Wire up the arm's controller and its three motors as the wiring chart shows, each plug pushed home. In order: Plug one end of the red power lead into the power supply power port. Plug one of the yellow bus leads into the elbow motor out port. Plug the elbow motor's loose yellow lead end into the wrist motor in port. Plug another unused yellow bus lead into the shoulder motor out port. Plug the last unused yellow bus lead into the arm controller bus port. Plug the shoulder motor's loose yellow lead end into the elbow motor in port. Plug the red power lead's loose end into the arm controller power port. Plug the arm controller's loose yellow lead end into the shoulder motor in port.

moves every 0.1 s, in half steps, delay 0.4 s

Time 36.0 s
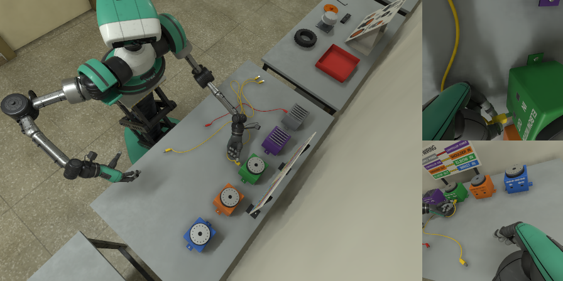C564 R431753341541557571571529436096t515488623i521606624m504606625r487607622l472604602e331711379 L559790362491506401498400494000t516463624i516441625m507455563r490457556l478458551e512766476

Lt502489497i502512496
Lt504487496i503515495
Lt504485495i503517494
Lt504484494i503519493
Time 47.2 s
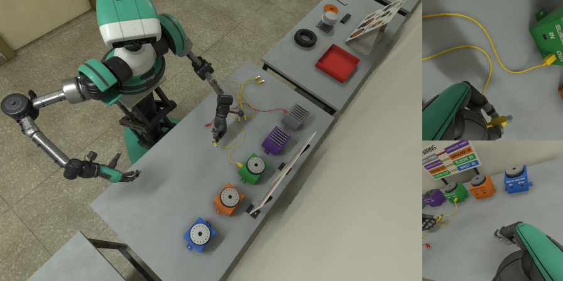C564 R431753341541557571571529436096t515488623i521606624m504606625r487607622l472604602e331711379 L530780385457534416462409482002t516467624i517444626m506455564r490457556l478458551e512770495

L526502505485468517500
L515502503489480511500
hold
hold
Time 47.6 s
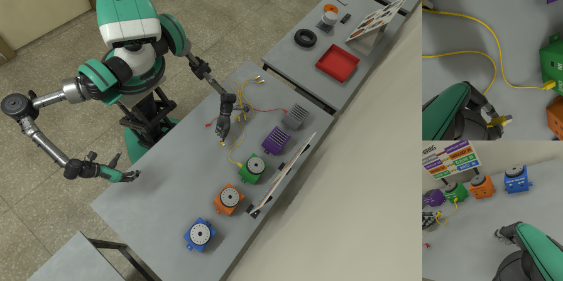C564 R431753341541557571571529436096t515488623i521606624m504606625r487607622l472604602e331711379 L538780386473521406480403484002t516467624i517444626m506455564r490457556l478458551e507773497

hold
hold
L500498500
B500499500
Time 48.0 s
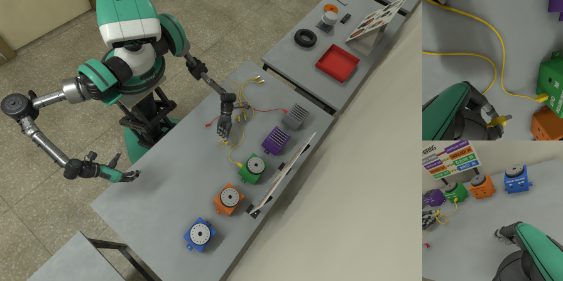C564 R431753341541557571571529436096t515488623i521606624m504606625r487607622l472604602e331711379 L543780386486512402490401489002t516467624i517444626m506455564r490457556l478458551e503776499

B500494499
B501487496
B502478494
B502469492
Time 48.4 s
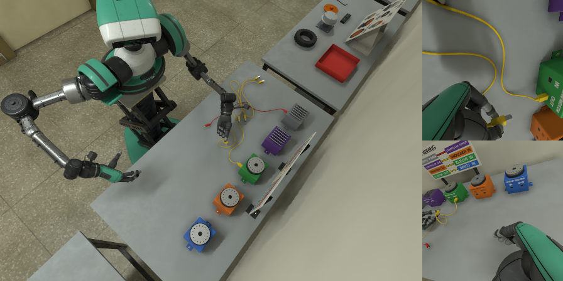C564 R431753341541557571571529436096t515488623i521606624m504606625r487607622l472604602e331711379 L542780386486512402490401489002t516467624i517444626m506455564r490457556l478458551e503776499

B502461490
B502455487
B503449486
B503444485
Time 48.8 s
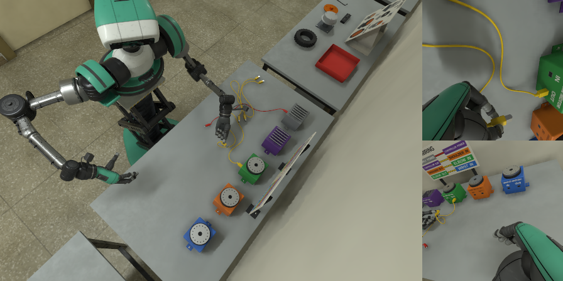C564 R428753339541557571570529435096t515488623i521606624m504606625r487607622l472604602e328711376 L540780383485512402489401489002t516467624i517444626m506455564r490457556l478458551e501776494

B503441484
B503439483
Lt501491498i500507498r499500501 B504437483
B504438483
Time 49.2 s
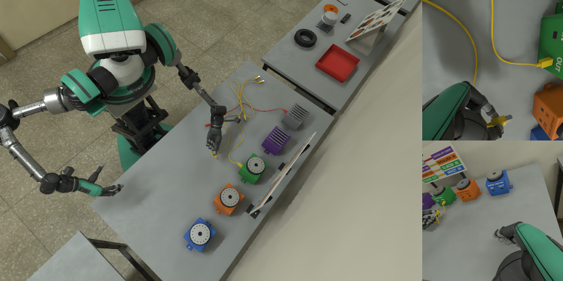C564 R412753323544557570568529433096t515488623i521606624m504606625r487607622l472604602e314711365 L526780364482512402489401490002t516467624i517444626m506455564r490457556l478458551e491776477

B503440484
B503444484
Lt501493498i502509497 B503448486
B502454487
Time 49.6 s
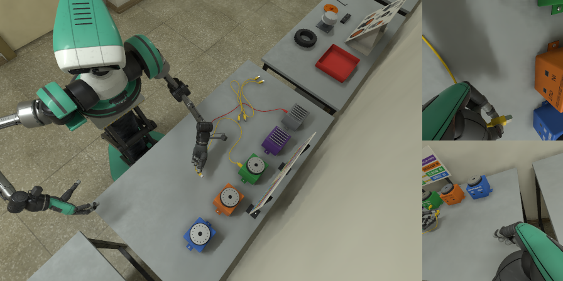C564 R391753304547557568565529430096t515488623i521606624m504606625r487607622l472604602e295711351 L506780339477513403488401490002t516467624i516444626m506455564r490457556l478458551e477776455

B502460489
B502468491
B502476494
B501485496
